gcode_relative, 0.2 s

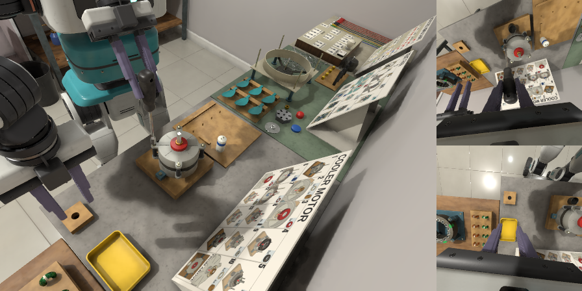R 521 -287 200, 0 0 -100, -13 99 0, 39. L 405 -64 296, 61 1 -79, -1 100 0, 33. Base. Camera 815 -254 654, -43 48 -76, 62 77 13

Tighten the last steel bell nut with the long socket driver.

T2 G91 G1 X0.4 Y0.4 Z0.0 A0.0 B0.0 C0.0 S0.0
